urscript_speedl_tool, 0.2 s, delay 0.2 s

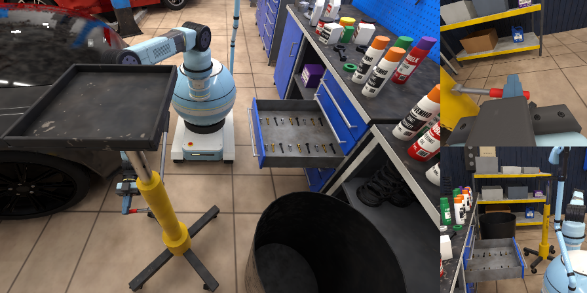R -399 836 351, 6 21 -98, -100 0 -6, 0. Camera 967, 1 76 65, 100 -1 0

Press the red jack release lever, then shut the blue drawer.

speedl(in_tool([-0.014, -0.002, 0.003, 0.00, 0.00, 0.00]), a=5)
rq_move(255)
